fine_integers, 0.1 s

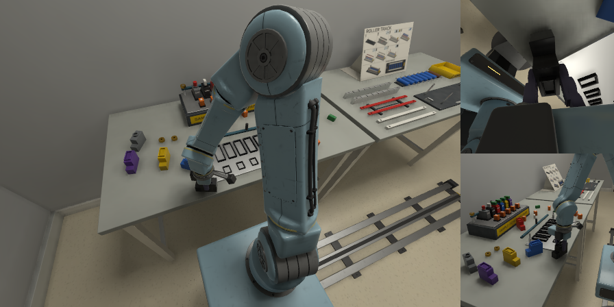R 349 123 44, 0 0 -100, 92 -38 0, 29. Base. Head -20 50. Camera 12 158 616, 60 -23 -77, -35 -94 0
34858,12265,4435,26084,17462,57,2894,0,0,0,-3576,8717

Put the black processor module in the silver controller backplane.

35465,11789,6032,26453,16892,73,0,1,0,0,-3576,8717
